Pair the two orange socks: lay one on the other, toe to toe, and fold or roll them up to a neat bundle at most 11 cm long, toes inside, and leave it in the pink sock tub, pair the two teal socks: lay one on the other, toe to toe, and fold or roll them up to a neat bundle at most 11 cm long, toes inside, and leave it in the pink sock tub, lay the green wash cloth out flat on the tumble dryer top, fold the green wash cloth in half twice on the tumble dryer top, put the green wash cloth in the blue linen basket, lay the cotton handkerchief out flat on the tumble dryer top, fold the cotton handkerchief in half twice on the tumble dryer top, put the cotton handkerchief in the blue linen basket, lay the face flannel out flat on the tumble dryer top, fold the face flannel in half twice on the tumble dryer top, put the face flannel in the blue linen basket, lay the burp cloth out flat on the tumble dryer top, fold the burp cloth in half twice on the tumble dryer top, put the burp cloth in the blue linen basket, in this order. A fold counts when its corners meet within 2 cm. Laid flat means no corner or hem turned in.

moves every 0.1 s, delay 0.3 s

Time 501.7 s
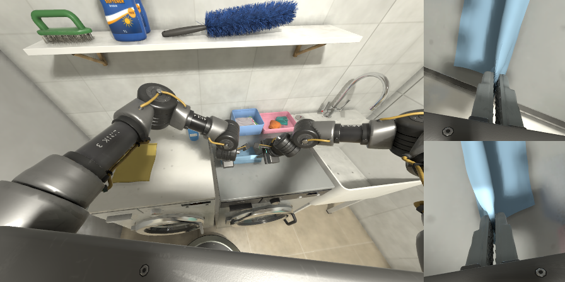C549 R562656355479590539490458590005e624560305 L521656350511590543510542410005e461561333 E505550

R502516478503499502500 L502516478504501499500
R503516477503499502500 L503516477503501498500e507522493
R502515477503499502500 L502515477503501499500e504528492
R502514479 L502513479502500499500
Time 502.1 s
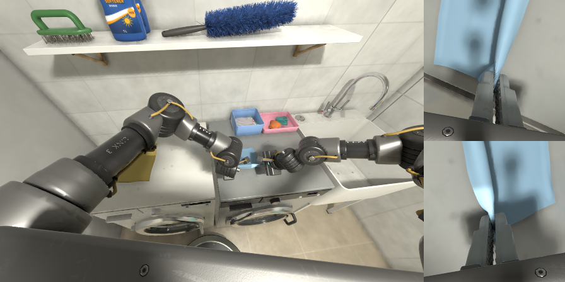C549 R563663346476587544490453588005e629566300 L522663341513587548510547412005e466567330 E505550

R502511482 L502511481
R501507487 L501508487
R500505491 L500505492
L500502497
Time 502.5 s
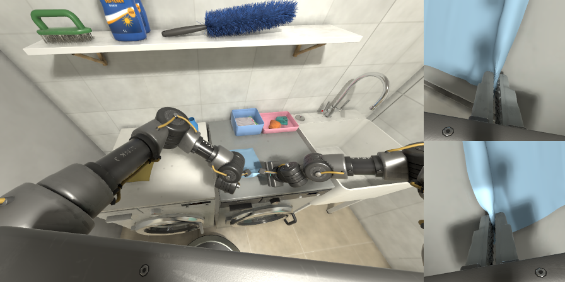C549 R564669337474585546490450586005e634573293 L523669332515585551510550414005e469577327 E505550

hold
hold
hold
R500499498 L500500498
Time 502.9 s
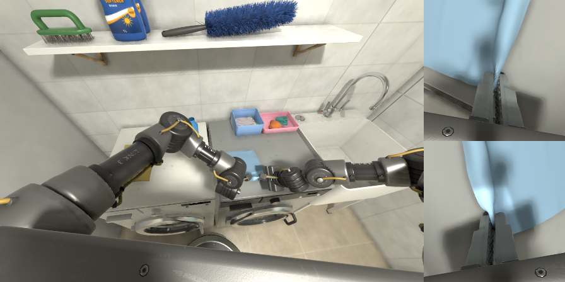C549 R564671333474585546490450586005e636575291 L524671329515585551510550414005e470579326 E505550

R501499497501500500500 L500500496501500500500
R501499494 L501499494
R501499493501500501500 L501499493502500500500
R500500494 L500499494
R500500496501500500500 L500500495
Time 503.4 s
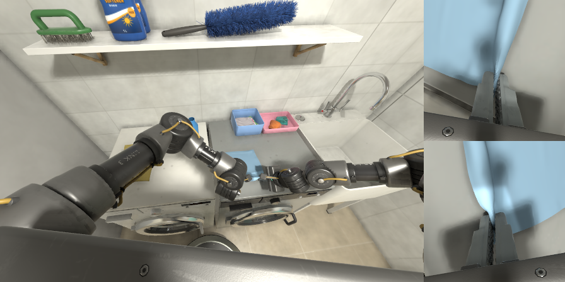C549 R564671332474585546490450586005e636575290 L524671328515584551510550414005e471580325 E505550

R500500497
hold
hold
hold
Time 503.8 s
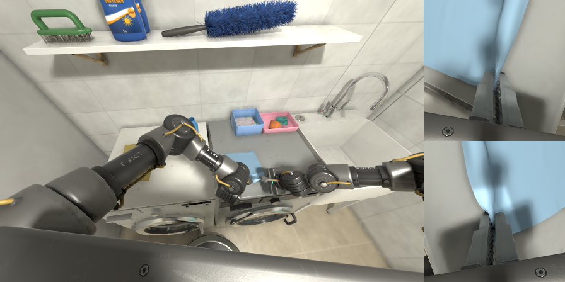C549 R564671330473584547490449585005e637576288 L524671325515584552510551415005e473581324 E505550

L500499499500500500508
R500499499499500500514 L500499499499500500514
R500498497498500500508 L500498497498500500508
R500497496497500500519 L500498496497500500505
R500497495497500499500 L500498495496500500500
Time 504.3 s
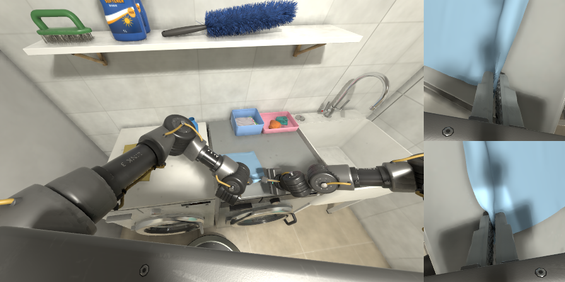C549 R565671330474584547490449585005e638576288 L524670325515584552510551415012e473581324 E505550

R500498494496500499520 L501498494495500499521
R501499492493500499500e496489509 L501498492493500499500
R501499491490500499511e494486512 L501498490491500499508
R501496491489500499500e491484514 L501497490490500499500
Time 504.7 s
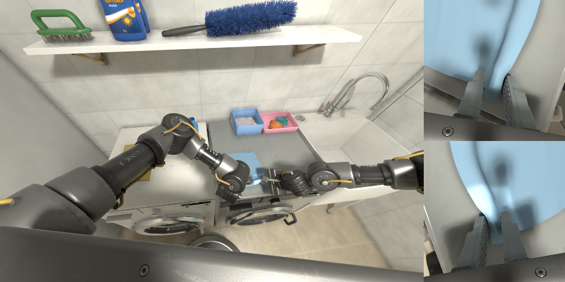C549 R565670328474586544490453587024e637575289 L524670323515586548510547412030e472580325 E505550

R501493492489500499500e491484513 L500494492489500499500
R501487494490500498500 L500487494489500499500
R500481496490500498500 L500481496490500499500
R499480502491500499500 L500480503492500499500
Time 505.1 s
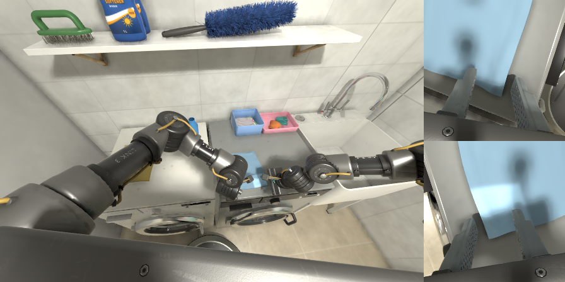C549 R565669324475591532489465593042e635570293 L525669320517592537511535407042e469579326 E505550

R499483509492500499503 L499483509493500499500
R498486516493500499500 L498486515493500499500
R497489519494500499500 L498490519494500499500
R497490520496500499500 L497491521496500499500
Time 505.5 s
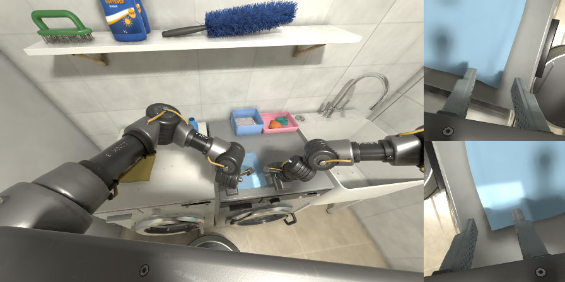C549 R565662324477595519489478597042e633562298 L525662320518595524512523403042e463575330 E505550

R498492520497500499503 L497491520496500499500e488488505
R498492519497500500496 L498492519497500500500e491490504
R498493518497499500500 L498492518497500500500e492492503
R498494514497499500500 L498495513
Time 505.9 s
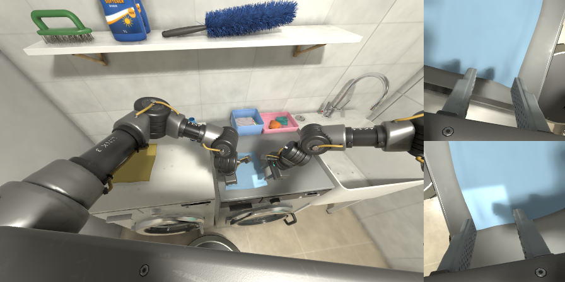C550 R564657332478597512489485598045e628556302 L524657327519597517512515402042e456571332 E505550

R499496509 L499496509499500500500
R499498504
L500499501
L500500500500500500500
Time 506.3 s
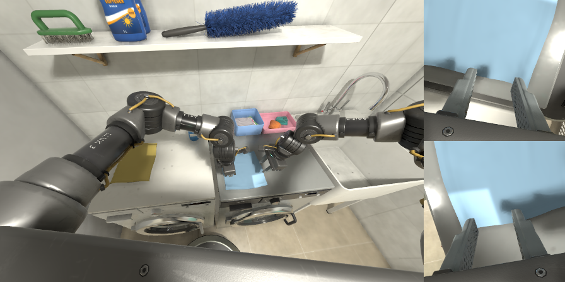C550 R564654339478597508488490599041e624553306 L523655334519597513512511401042e453567333 E505550

hold
R500500501
R499501504 L499501504
R499502508499500500500 L498502508499500500500
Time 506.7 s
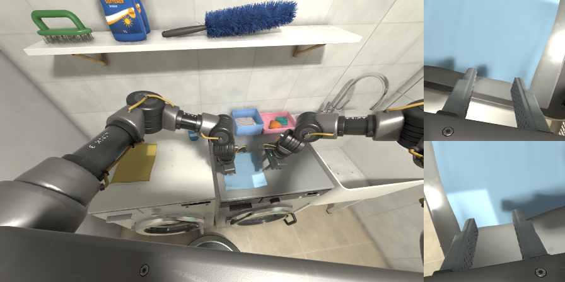C549 R563654339478597508488490599041e623553307 L523654335519597513512511401042e453567334 E505550

R498503516498500500500 L497503516498500499500
R497504524497500499500 L496505523497500499500
R495506528497500499500e476502516 L495506527497500499500
R495507529497500499500e474502515 L495507528497500500500
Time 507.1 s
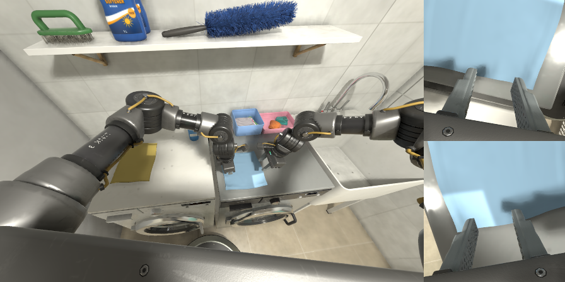C549 R563655342478597507488491599041e622553308 L522655337519597512512510401042e452567334 E505550

R496507529497500500500e474505515 L496507528496500500500
R497507528497501500500 L496507527496500499500
R496508527496501499500 L496508527496500499500
R496510526496500499500 L496510526496500499500
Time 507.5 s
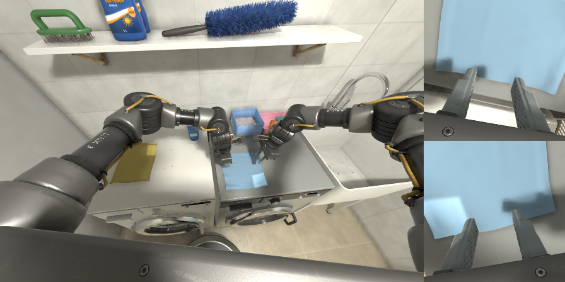C550 R562657353479598502488495599041e613554313 L521657348520598507512505401042e451567334 E505550

R496513526496500499500 L496512525496500500500
R497516524496500499500 L496515524496500500500
R497519522497500500500 L498518521497500500500
R499520518498500500500 L499519518498500500500
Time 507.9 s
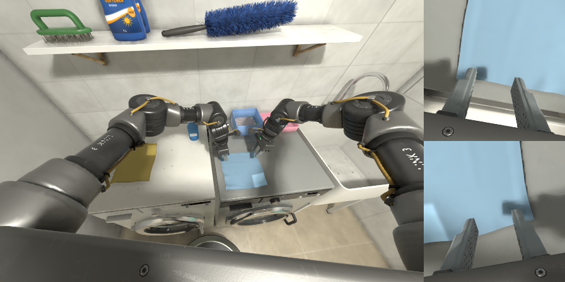C549 R560661365479598496488501599041e600558319 L519661359521598501512498401042e453569333 E505550

R499516511499500499500 L499516512499500500500
R500511506499500499500 L499511506
R500507502 L499507501500499500500
R500505500 L500505500
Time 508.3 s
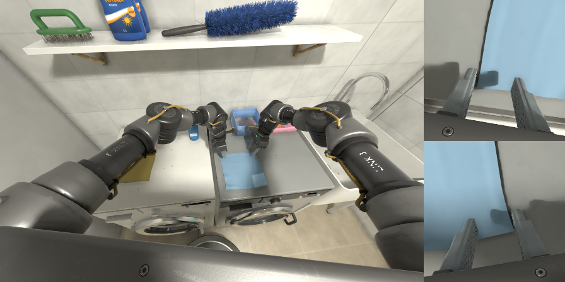C550 R559668373479597491488507599041e582568322 L518668368521598496511493401042e464574330 E505550

R500505500 L500505500
R500507500 L501507500
R500508500 L500508500
R500508500 L500508500
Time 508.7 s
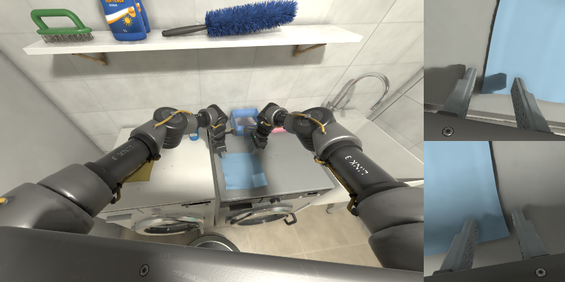C549 R559671374480598490488507599041e576573322 L518671369521598496512493401042e468577328 E505550

R500506500 L500506500
R500504500 L500504500
hold
L500501499
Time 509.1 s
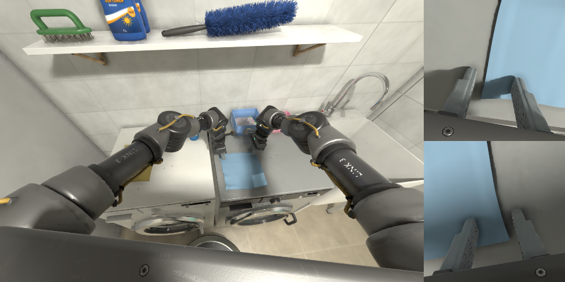C549 R559675374480598490488507599041e574576322 L518675369521598496512493401042e470579326 E505550

L500501500
hold
hold
R500501499500500500497 L500501499500500500497
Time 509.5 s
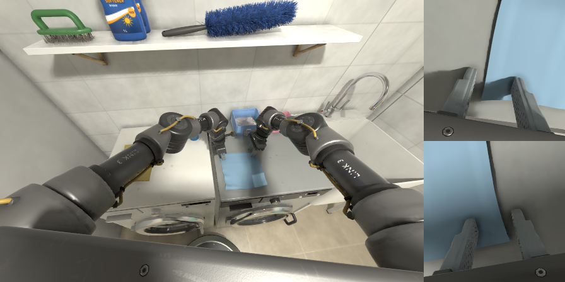C549 R559675374480598491488507599041e573577322 L518675369521598496512493401043e471580326 E505550

R500501498
R500501497 L500501498
R500501497500500500497 L500501497500500500497
R500501496 L500500496
R501500497500500500497 L500500497500500500497
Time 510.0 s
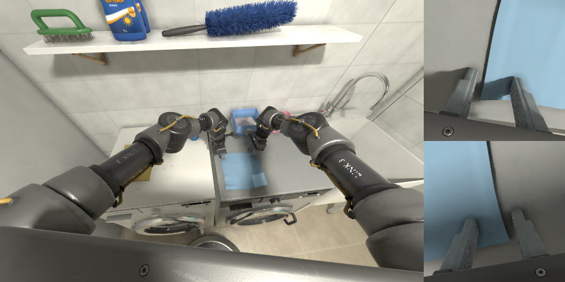C549 R559675374480598491488507599039e574576322 L518675369521598496512493401040e470580326 E505550

R501500497 L500500498
R500500497499500500497 L500500497500500500497
R500500497 L500500497
R500500498500500500497 L500500498500500500497
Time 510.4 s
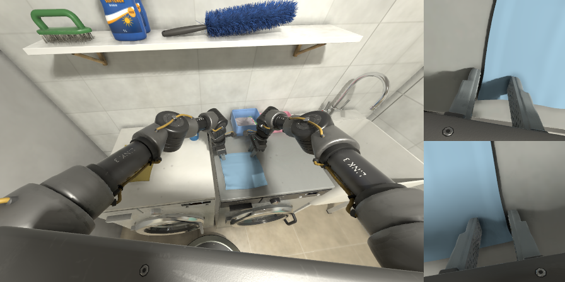C549 R559675373480598491488506599033e576575322 L518675367521598496512494401034e468579327 E505550

R500500498 L500500498
R500500498500500500497 L501500497499500500497
R500500497 L501500497
R501500497500500500497 L500500497500501500497
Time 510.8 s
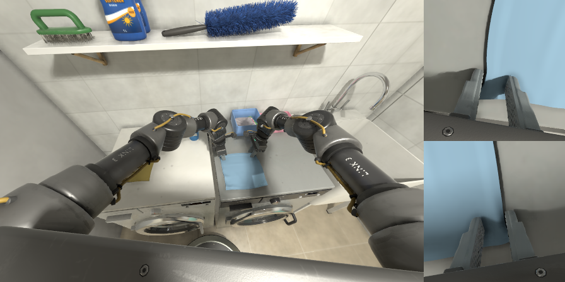C549 R559675372480598490488507599027e578575322 L518675366521598496512494401028e467579327 E505550

R501500497 L500500498
R500500498500500500497 L500500498500500500497
R500500498 L500500498
R500500498500500500497 L500500498500500500497
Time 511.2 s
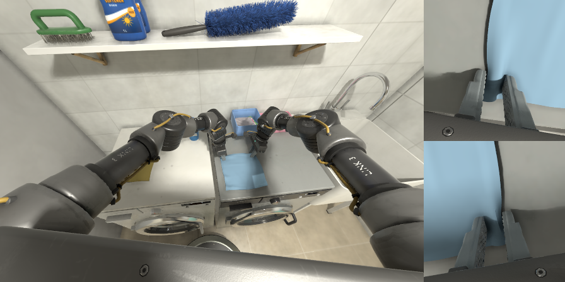C549 R559675371480598491488507599021e579574322 L518675365521598495512493401022e466579327 E505550

hold
R500500500500500500497 L500500500500500500497
hold
R500500500500500500497 L500501500500500500497
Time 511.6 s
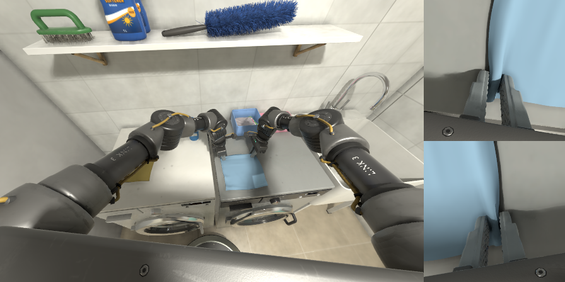C549 R559675370480598491488507599015e581573322 L518675364521598496512493401016e465579328 E505550

hold
R500500500500500500497 L500500500500500500497
hold
hold
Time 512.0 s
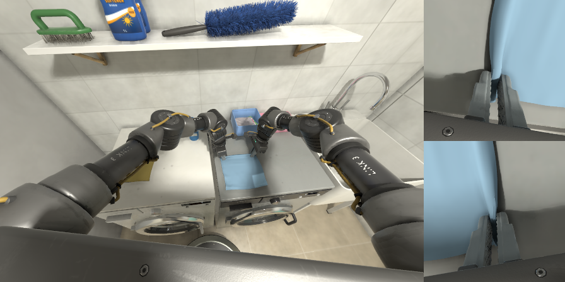C549 R559675370480598490488507599008e581573322 L518675365521598496512493401010e465579328 E505550

hold
hold
R500500500500500500507
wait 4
R500498500501500500500 L500498499501500500500
R500494499502500500500 L500494499502500500500
R501488497503500501500 L500488498503500500500e485487507
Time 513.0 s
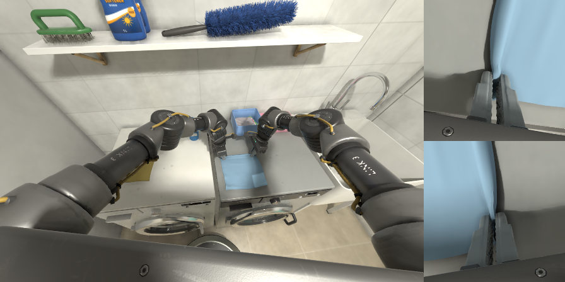C549 R559675370480598490488507599006e581573322 L518675365521598495512493401007e465579328 E505550

R501483495504500501500 L501482495504500500500e482485509
R502481492506500501500 L501481491506500501500
R502481489508500501500 L502482489508500501500
R502483487508500501500 L501483487508500501497
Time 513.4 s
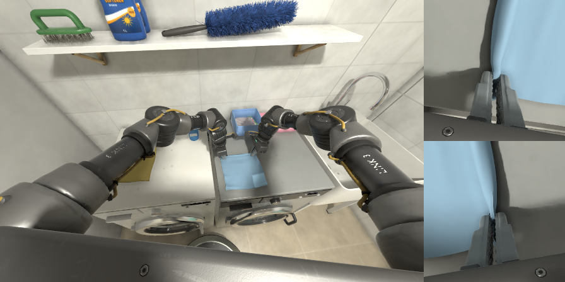C550 R560672369480598494488504599005e586570321 L518672364521598499512496401007e462577329 E505550

R501485485508500501500 L502485485507500501500
R502487483507500501500 L502487484507500501500
R503488483507500501500 L502489483507500501500
R503491482507500501500 L502491482507500501500
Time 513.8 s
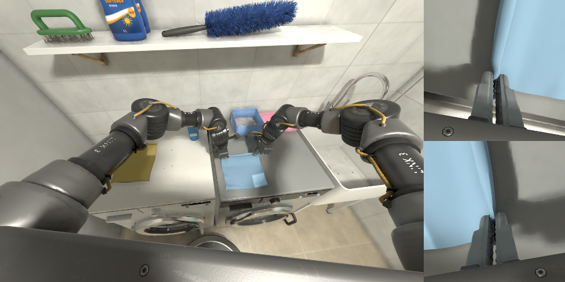C549 R560665364479598504488493599005e601563318 L519664359520598509512507401005e453572333 E505550

R502492481507500501500 L503492481507500501500
R502493480506500501500 L503493480507500501507
R502494480506500501500 L503495480506500501500
R503497480506500501500 L502497480506500501500e508498499
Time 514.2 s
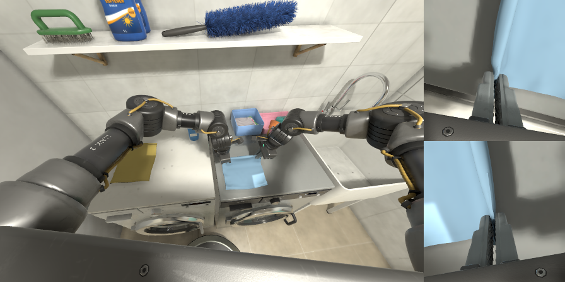C549 R561660357478596515488482598005e614560312 L520660352519596520512518402004e451570333 E505550

R503499480507500501500 L503499480507500501500e510498499
R503501480507500501500 L503501480507501501500e513502497
R503503479506500501500 L503503480506500501500e515504496
R503505480506500501500 L503504480506500501500
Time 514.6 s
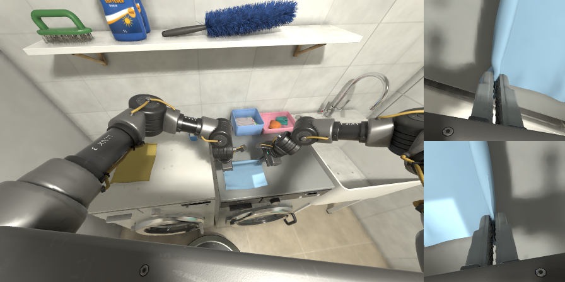C549 R562658349477594524489473596005e623559306 L521658343518594529512527404005e453569333 E505550

R503506481507500501500 L502505481507500501500
R502508481508500501500 L502508481508500501500
R502509483508500501500 L503510482508500501500
R502512485508500501500 L502512484508500501500
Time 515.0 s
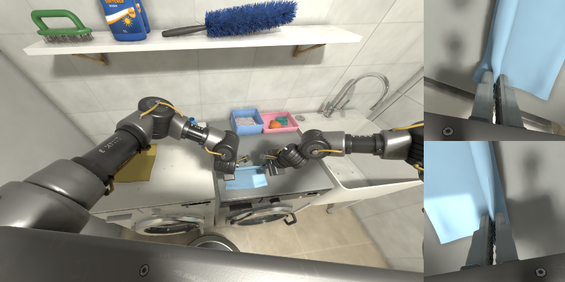C549 R564659340475591533489464593005e630562300 L523659335517591538511536407005e459570332 E505550

R502514487508500501500 L502514486507500501500
R502517489506500501500 L501517490506500501500
R501517493505500501500 L500517493506500501500
R500514497504500501500e502513492 L500514497
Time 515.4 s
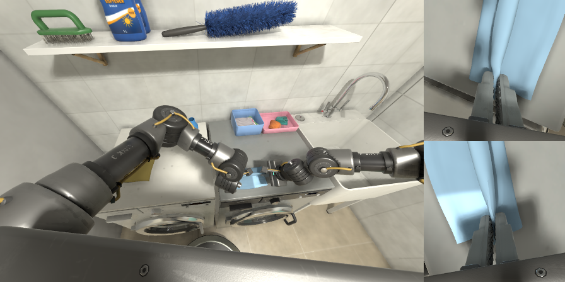C549 R564664333474587543490454588005e636569292 L524664328516587548510546412005e467575328 E505550

R500509498503500500500 L500509498502500500500
L499504500
hold
R500500500 L500500500
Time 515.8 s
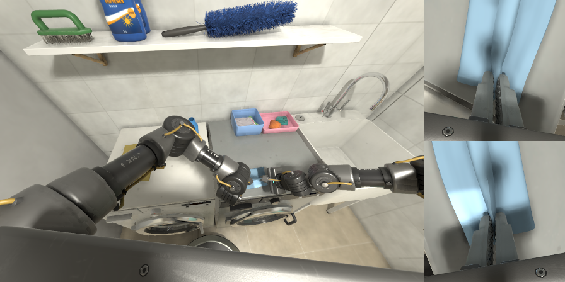C549 R565670331473583548490448585005e638577287 L524670326515583553510552415005e473582324 E505550

hold
L500500500500500500508
L500499499
R500499499499500500515 L499499499499500500514
R500497497497500500508 L500498498497500500508
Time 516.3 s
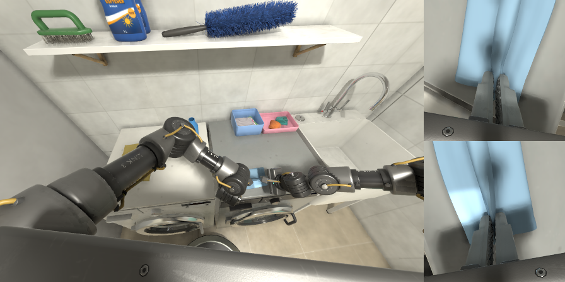C549 R565671331473583549490447584005e638578286 L524671325515583554510553416005e473583323 E505550

R500496496496500500515 L500497496496500500506
R500497496495500499500 L500497495495500499500
R500498494494500499519 L500498494494500499521
R500498492492500499500 L501498492493500499500e495495504
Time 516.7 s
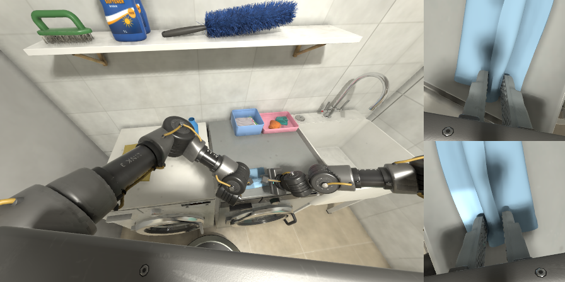C549 R565670330473584547490449586020e638577287 L524670325515585551510550414014e472582324 E505550

R501498490491500499510 L501498490491500499504
R501493490489499499500 L501493491489500498500
R501488492488500499500 L501488493489500498500
R500483497489502500500 L500483495490500498500
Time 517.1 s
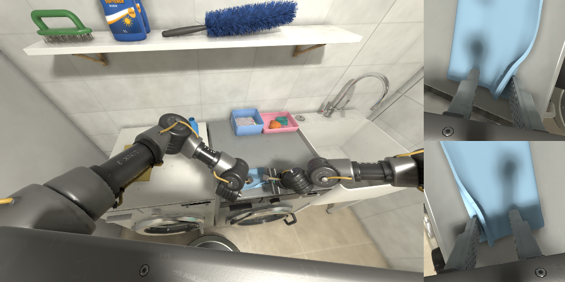C549 R565669327474589539490458590040e637573289 L524669321516589544510542410040e470581325 E505550

R499481499491505500500 L498481498492501498500
R499485501493510499500 L494484499494501498500
R497489502494515499500 L490489499496500498500
R494492503494518499500e483489518 L483492500497500498500
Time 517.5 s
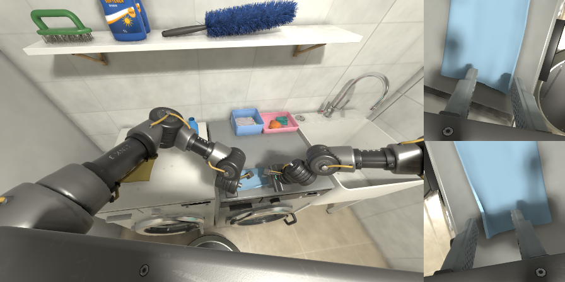C550 R566664324475594525491472596040e636566294 L525664319519594530511528405040e465577328 E505550

R493492505494518499500 L478492501497500498500
R491492506494517499500 L475491501497500498500
R491493506495516499500 L474491500497500498500e469492506
R491494505496516499500 L474492500497501499500e469491505
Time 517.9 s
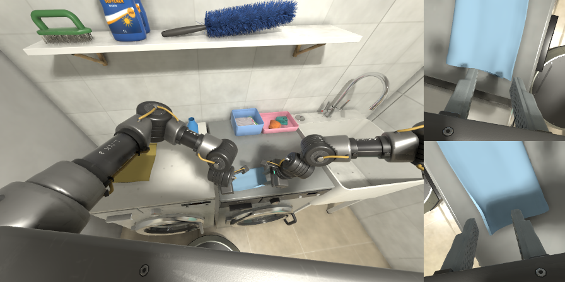C549 R564659325481596521512481597040e631561299 L519659319522595524511522403040e456574332 E505550

R491495505496515499500 L474493500497501499500
R491495505495515499500 L473493500497500499500
R490496505495516499500 L473494500497500499500
R489498505496517498500 L473494500498500498500
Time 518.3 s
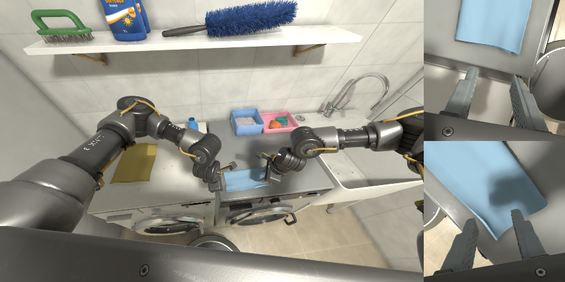C549 R561657328487597518535487593040e624558306 L508655319524595520511518402040e443571334 E505550

R489499504497517498500 L474494499498500498500
R488500503498518498500 L474495499498500498500
R487500502498519498500 L475495499498500497500
R485500502498519498500e475499513 L474495499498501497500
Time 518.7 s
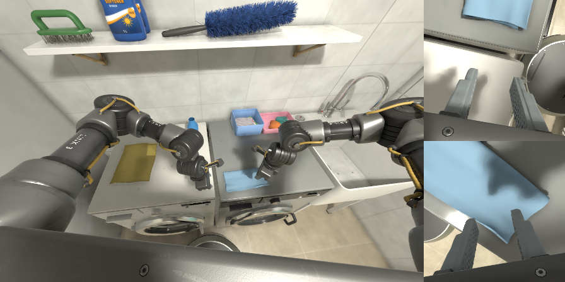C549 R557655330493599514556492583040e615557311 L497653319526595517512514402040e429570334 E505550

R484500502499518498500e475499512 L473495499499501497500
R483500503499518498500e473501511 L473496499499500498500
R482500502499518498500e474502510 L473496499499500498500
R483500502499518498500e474502509 L474496499498500497500
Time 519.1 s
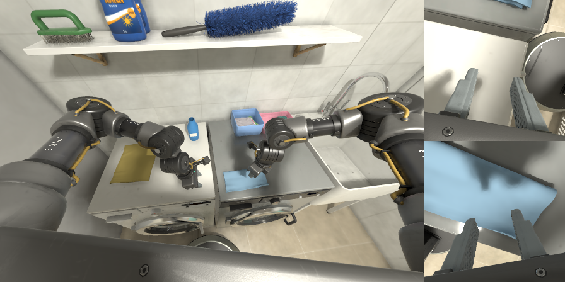C549 R551655331499599513576493565040e606557317 L486650318530594514511511401040e412569331 E505550

R482500501499518498500e474502508 L474497498498500497500
R481499501499517498500e474503507 L473498499499500498500
R482499501499515498500e476501506 L475497499499501498500
R487500500499512499500 L482498499
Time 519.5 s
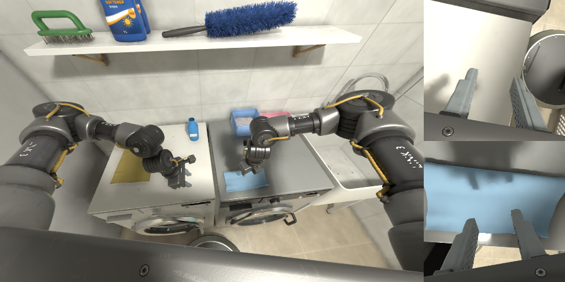C549 R543656332505599510590491542040e594558321 L475649318534593512512509401040e395569325 E505550

R492500501500508500500 L489498500499500499500
R497500501 L495499500
R500500500500501500500
hold
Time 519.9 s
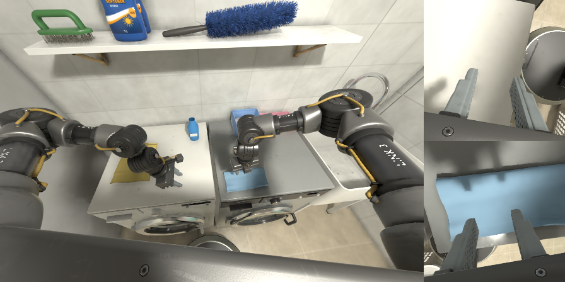C549 R537655332509599508597490523040e585559323 L466648318536593511511507401040e383568317 E505550

hold
R502502502499500500507
R504505504499501501524
R507509507498503502500
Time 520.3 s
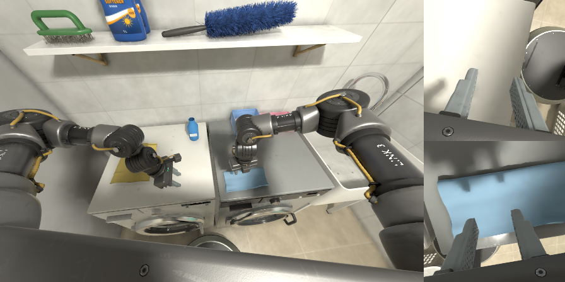C549 R536655332509599508597490522040e583559323 L465648318536593511512507401040e380568316 E505550

R509512509498504504540
R509513509497504504500
R509511508497504504529
R507511507498504504500
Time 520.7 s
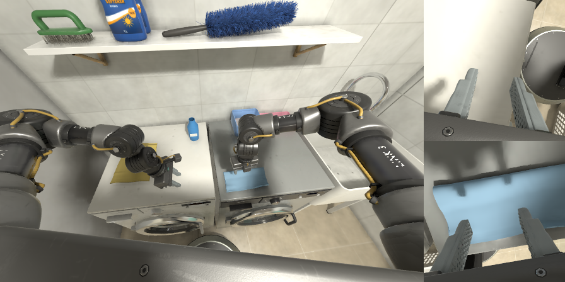C549 R538658334507600505598492519063e585560323 L465648318536593511512507401040e380568316 E505550

R506511506498504504508
R505513505
R505515505499501501503
R504514503
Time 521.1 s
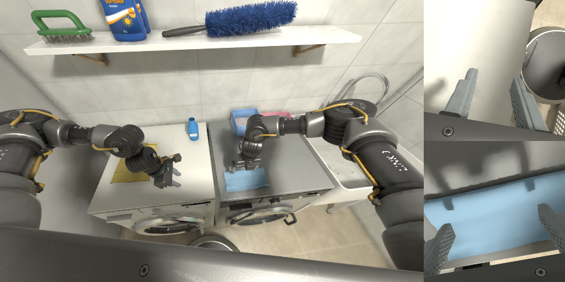C549 R542663338501600501599498513103e591565321 L465648318536593511512507401040e380568316 E505550

R502510502
R501507500
R500505500
R500505500
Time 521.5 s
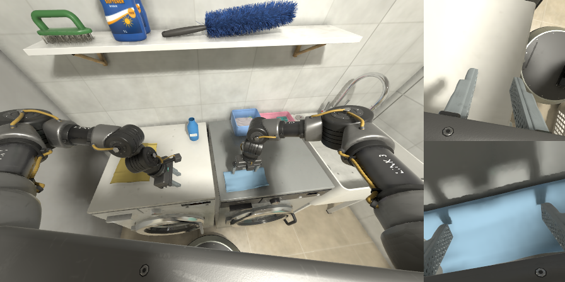C550 R543669339500600499599500512106e592569320 L465648318536593511512507401040e380568316 E505550

R500506500
R500506500
R500505500
R500503501
